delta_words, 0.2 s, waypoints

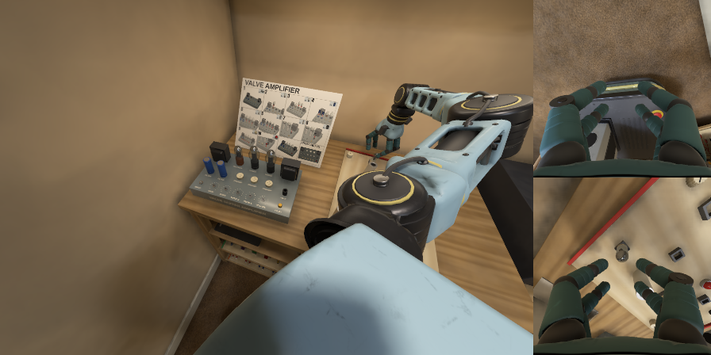R 448 481 548, 0 100 0, 43 0 -90, 36, tips 19 -26 131, 19 26 131, -19 26 131, -19 -26 131. L -216 981 -309, 7 99 -7, -60 10 79, 40, tips 19 28 131, 19 -28 131, -19 -28 131, -19 27 131. Base. Head -47 50. Camera 1399, 0 77 64, 100 0 0

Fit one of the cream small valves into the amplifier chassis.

R left 1 away 1 close 1t500499500i500501500m500498499r500500499 L right 0 tipaway 0 close 1t500500499i500500500m500499500r500501500 B500500500 E501500
